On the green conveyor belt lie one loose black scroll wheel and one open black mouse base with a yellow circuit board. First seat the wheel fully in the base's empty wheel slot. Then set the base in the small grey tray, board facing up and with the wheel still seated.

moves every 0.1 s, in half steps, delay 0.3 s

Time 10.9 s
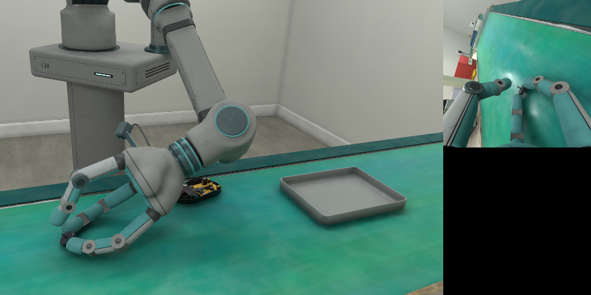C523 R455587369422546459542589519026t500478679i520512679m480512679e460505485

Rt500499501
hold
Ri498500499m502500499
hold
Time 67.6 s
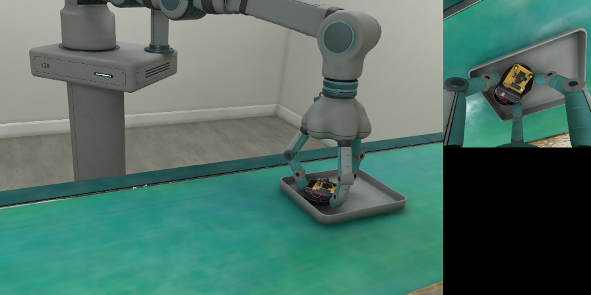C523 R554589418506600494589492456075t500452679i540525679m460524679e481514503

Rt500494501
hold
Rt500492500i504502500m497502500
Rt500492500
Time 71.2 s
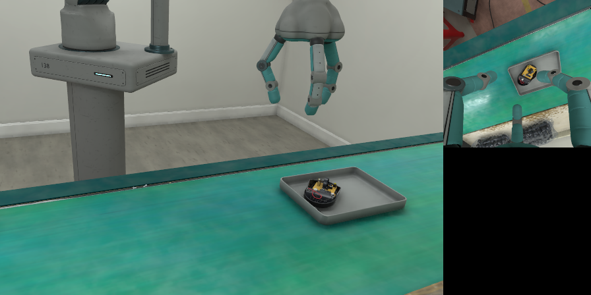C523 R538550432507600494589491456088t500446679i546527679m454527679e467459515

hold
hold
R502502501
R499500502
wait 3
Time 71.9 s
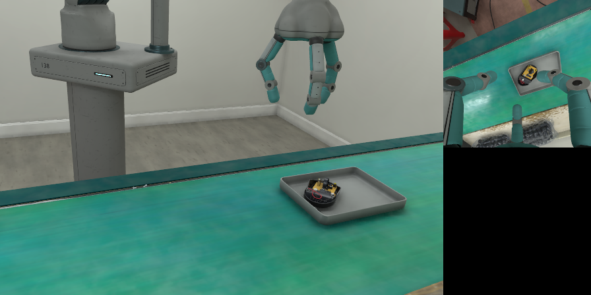C523 R538550433506600494589492456088t500446679i546527679m454527679e466459515

hold
hold
hold
hold
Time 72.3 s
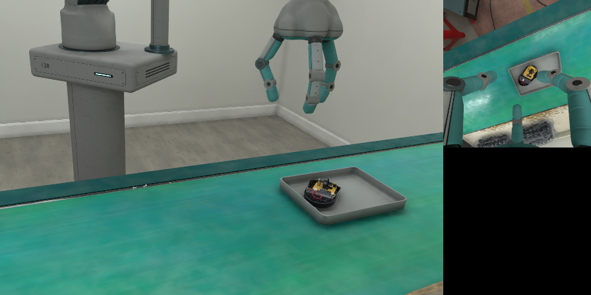C523 R537549433506600494589492456088t500446679i546527679m454527679e466459515

hold
hold
hold
hold
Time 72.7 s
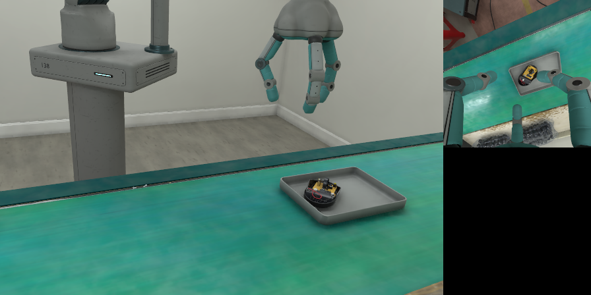C523 R537549433506600494589492456088t500446679i546527679m454527679e466459515

done
